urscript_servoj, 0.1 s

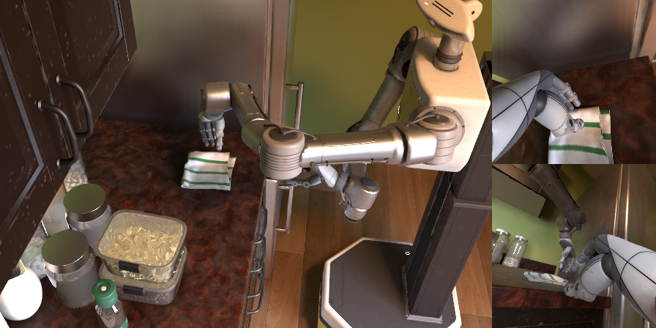R joints 23 -5 -80 92 -81 -102 98, 448 125 962, 90 -4 -43, 39 -37 85, 15, tips 15 29 134, 16 73 136, 7 47 80, -11 43 71. L joints 87 41 -83 92 90 -58 10, 681 39 979, -14 21 -97, -49 83 26, 25, tips 15 -30 134, 25 -71 135, 7 -71 135, -11 -72 131. Torso joints 731. Camera 415 1296 2099, 10 -72 -69, -99 -14 1
servoj([0.3947, -0.0892, -1.3956, 1.5987, -1.4207, -1.7870, 1.7073]) # right
rq_move(218) # right
set_thumb([0.015, 0.029, 0.134]) # right
set_index([0.016, 0.073, 0.136]) # right
set_middle([0.007, 0.047, 0.080]) # right
set_ring([-0.011, 0.043, 0.071]) # right
servoj([1.5141, 0.7152, -1.4528, 1.6129, 1.5736, -1.0061, 0.1818]) # left
rq_move(194) # left
set_thumb([0.015, -0.030, 0.134]) # left
set_index([0.025, -0.071, 0.135]) # left
set_middle([0.007, -0.071, 0.135]) # left
set_ring([-0.011, -0.072, 0.131]) # left
set_torso([0.731])

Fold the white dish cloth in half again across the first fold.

rq_move(217) # right
set_middle([0.007, 0.046, 0.080]) # right
servoj([1.5037, 0.7061, -1.4223, 1.5999, 1.6373, -1.0293, -0.0055]) # left
rq_move(193) # left
set_middle([0.007, -0.071, 0.136]) # left
